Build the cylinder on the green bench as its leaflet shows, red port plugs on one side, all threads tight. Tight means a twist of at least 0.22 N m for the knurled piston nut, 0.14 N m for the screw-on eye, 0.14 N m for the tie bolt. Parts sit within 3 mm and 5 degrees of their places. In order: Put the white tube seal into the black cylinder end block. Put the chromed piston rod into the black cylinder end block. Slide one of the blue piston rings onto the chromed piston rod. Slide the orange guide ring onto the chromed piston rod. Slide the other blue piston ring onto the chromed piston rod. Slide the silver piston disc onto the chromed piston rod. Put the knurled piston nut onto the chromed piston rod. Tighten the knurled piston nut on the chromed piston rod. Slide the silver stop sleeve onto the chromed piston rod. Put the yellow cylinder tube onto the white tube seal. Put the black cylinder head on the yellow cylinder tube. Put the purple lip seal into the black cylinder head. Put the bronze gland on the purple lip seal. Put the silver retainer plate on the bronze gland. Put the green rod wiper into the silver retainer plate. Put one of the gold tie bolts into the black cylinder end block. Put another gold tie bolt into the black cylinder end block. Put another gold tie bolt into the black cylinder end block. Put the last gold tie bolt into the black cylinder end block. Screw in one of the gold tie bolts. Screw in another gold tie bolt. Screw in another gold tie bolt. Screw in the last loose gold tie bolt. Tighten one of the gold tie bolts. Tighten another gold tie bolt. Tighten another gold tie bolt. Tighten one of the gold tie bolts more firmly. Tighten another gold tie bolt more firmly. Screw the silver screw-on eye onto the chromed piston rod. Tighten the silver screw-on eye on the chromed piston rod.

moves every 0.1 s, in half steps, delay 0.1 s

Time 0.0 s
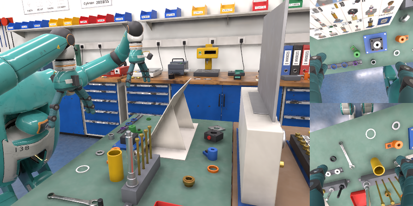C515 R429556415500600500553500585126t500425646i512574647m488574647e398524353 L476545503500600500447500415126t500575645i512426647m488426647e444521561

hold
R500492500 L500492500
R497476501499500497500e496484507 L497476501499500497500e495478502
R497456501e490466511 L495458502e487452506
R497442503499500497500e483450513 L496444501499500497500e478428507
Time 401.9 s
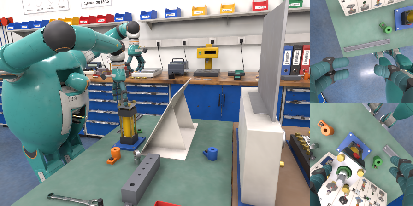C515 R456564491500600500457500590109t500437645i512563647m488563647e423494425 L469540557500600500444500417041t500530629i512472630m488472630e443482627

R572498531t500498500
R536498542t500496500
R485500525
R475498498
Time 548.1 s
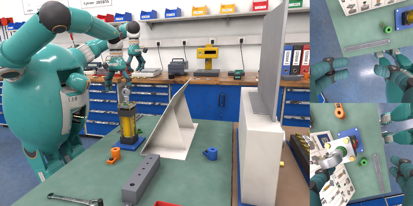C515 R454552495500600500414500551106t500440646i512563647m488563647e421479431 L469540557500600500444500417041t500530629i512472630m488472630e443482627

R467500461500482500500t500495499
R453500478500482500500
R453500501500484500500
R463500521499484502500t500503501e499488510
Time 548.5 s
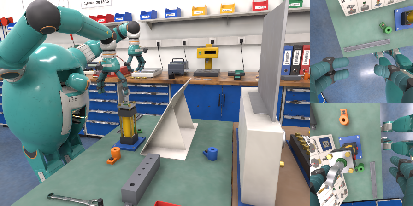C515 R447552488500600500408500539114t500432644i512563647m488563647e416480422 L469540557500600500444500417041t500530629i512472630m488472630e443482627

R482500534499482502500t500505502
R504500539500480500500t500506502
R527502526500480500500
R540502505500482500500
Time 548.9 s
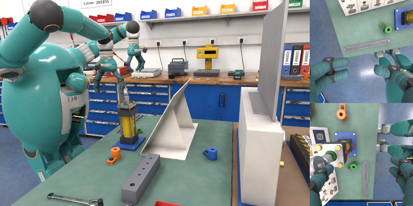C515 R444552494500600500404500527108t500438646i512563647m488563647e417479425 L468540557500600500444500417041t500530629i512472630m488472630e443482627

R540500482500482500500t500498499
R530502462500482500500
R512502451500484500500t500496499
R493502447501484498500t500496499e475502456
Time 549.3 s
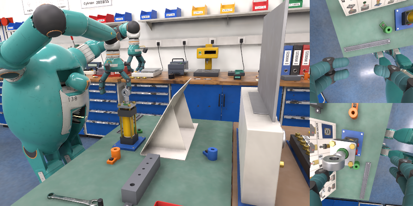C515 R452552489500600500401500513107t500438646i512563647m488563647e419483424 L469540557500600500444500417041t500530629i512472630m488472630e443482627

R494502462500488500500t500497499e481500470
R515502488e501504498
R535498508
R544504515500500500500t500501501
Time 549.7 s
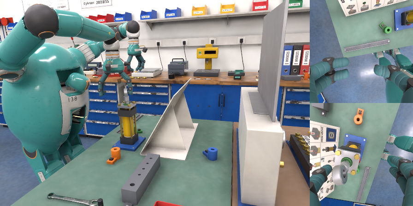C515 R454552483500600500400500506111t500434645i512563647m488563647e416483419 L468539557500600500444500417041t500530629i512472630m488472630e443482627

R544500513
R537498510
R523500506t500501500
R509500503
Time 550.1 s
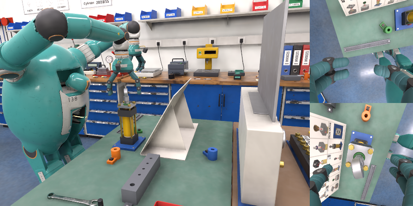C515 R462552486500600500400500506111t500435646i512563647m488563647e420486424 L469540557500600500444500417041t500530629i512472630m488472630e443482627

hold
hold
hold
hold
R500500500500494500500t500505500i500496500m500496500
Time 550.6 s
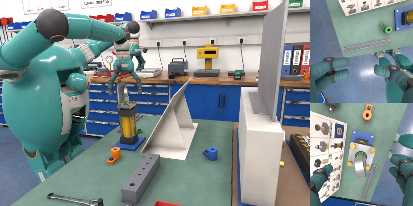C515 R463552486500600500400500506110t500436646i512563647m488563647e421486425 L469540557500600500444500417041t500530629i512472630m488472630e443482627

R502500501500488500500
R502502501500486500500i500496500
R500502500500484500500t500503500i500495500m500496500
R498500499500488500500i500495500m500496500
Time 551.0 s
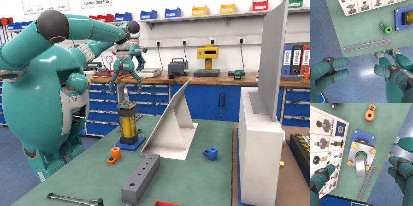C515 R463553486500600500400500497102t500441646i512559647m488559647e421487425 L469540557500600500444500417041t500530629i512472630m488472630e443482627

R498500499500492500500t500502500i500495500m500496500
R500500500t500502500i500495500m500496500
R500500500500498500500t500503500i500495500m500496500
Rt500503500i500495500m500496500
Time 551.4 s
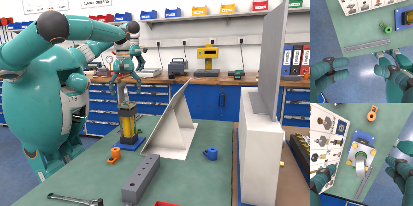C515 R463553486500600500400500492094t500443646i512553647m488554647e421487424 L469540557500600500444500417041t500530629i512472630m488472630e443482627

Rt500504500i500495500m500496500
Rt500504500i500495500m500496500
Rt500504500i500495500m500496500
Rt500503500i500495500m500496500
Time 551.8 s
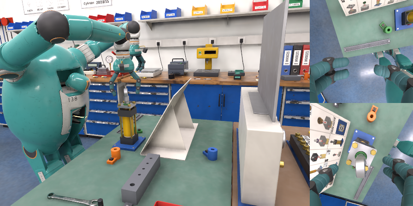C515 R463553486500600500400500491084t500447646i512547647m488550647e421487424 L469540557500600500444500417041t500530629i512472630m488472630e443482627

Rt500503500i500495500m500496500
Rt500504500i500495500m500496500
Rt500504500i500495500m500495500
Rt500504500i500495500m500495500
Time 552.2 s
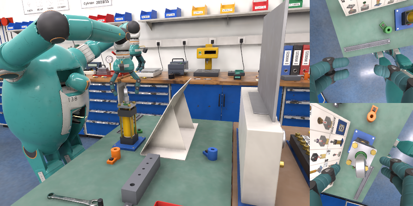C515 R463553486500600500400500491076t500451646i512542647m488546647e421487424 L469540557500600500444500417041t500530629i512472630m488472630e443482627

Rt500504500i500495500m500495500
Rt500504500i500495500m500495500
Rt500504500i500495500m500495500
Rt500505500i500495500m500495500
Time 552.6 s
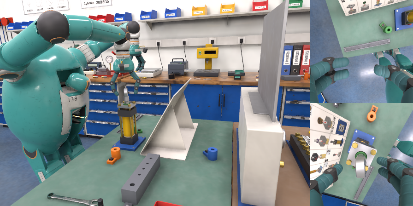C515 R463553486500600500400500491065t500456646i512536647m488540647e421487424 L469540557500600500444500417041t500530629i512472630m488472630e443482627

Rt500505500i500495500m500495500
Rt500505500i500495500m500495500
Rt500505500i500495500m500495500
Rt500505500i500495500m500495500
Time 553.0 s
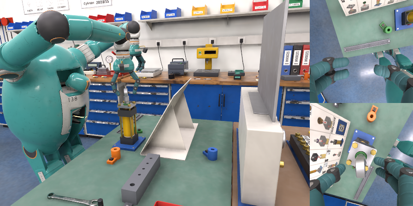C515 R463553486500600500400500491054t500461646i512531647m488534647e421487424 L469540557500600500444500417041t500530629i512472630m488472630e443482627

Rt500505500i500495500m500495500
Rt500505500i500495500m500494500
Rt500505500i500495500m500494500
Rt500505500i500495500m500494500
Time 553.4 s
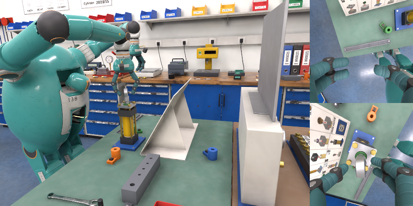C515 R463553486500600500400500491043t500467646i512525647m488528647e421487424 L469540557500600500444500417041t500530629i512472630m488472630e443482627

Rt500505500i500495500m500494500
Rt500505500i500495500m500494500
Rt500505500i500495500m500494500
Rt500505500i500495500m500494500
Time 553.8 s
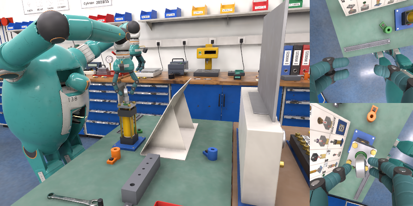C515 R463553486500600500400500491031t500473646i512519647m488522647e421487424 L469540557500600500444500417041t500530629i512472630m488472630e443482627

Rt500505500i500495500m500494500
Rt500505500i500495500m500494500
Rt500505500i500495500m500494500
Rt500505500i500495500m500494500
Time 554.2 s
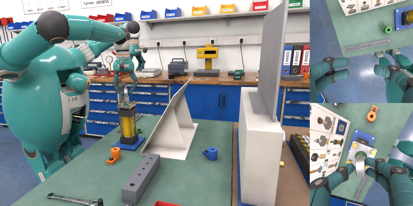C515 R463553486500600500400500491019t500479646i512514647m488515647e421487424 L469540557500600500444500417041t500530629i512472630m488472630e443482627

Rt500505500i500499500m500494500
Rt500505500m500499499
Rt500505500i500501499m500500499
Rt500504498i500495498m500494497
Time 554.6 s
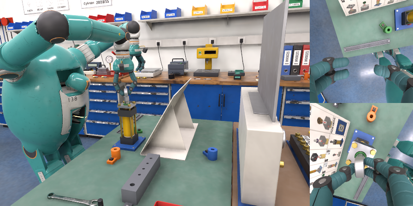C515 R463553486500600500400500491012t500484646i512513647m488513647e421487424 L469540557500600500444500417041t500530629i512472630m488472630e443482627

R502500501t500514493i500485494m500483494
Rt500524486i500477489m500475488
Rt500527484i500475487m500472486
Ri500476488
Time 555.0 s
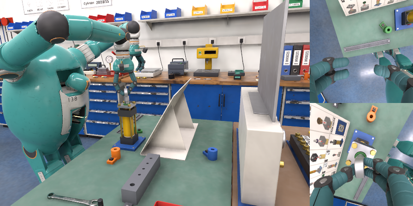C515 R462553486500600500400500491006t500488644i512510646m488511647e421487424 L468540557500600500444500417041t500530629i512472630m488472630e443482627

Rt500525486
R502498501501502498500t500524486
R504500501499516497500e497490503
R504504501499534497500
